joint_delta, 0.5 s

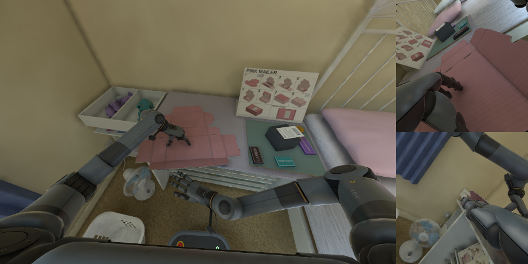R joints 48 47 -111 109 -59 -34 116, 322 61 708, 22 36 -91, 47 78 42, 28, tips 58 103 74, 33 143 96, 6 153 101, -22 144 97. L joints 29 38 -31 93 74 -71 -46, 567 135 773, 0 -1 -100, -20 98 -1, 72, tips 17 13 121, 29 -106 123, 6 -44 75, -13 -40 66. Torso joints 610. Base. Head 3 48. Camera 125 4 1364, 67 4 -74, 5 -100 0

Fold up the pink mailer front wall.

R501500501499501503502499t501500500i500500501m500500501r500500499 L499494490487491506496501t499503499i499506502m500500500r500500500 B500500500 E501500
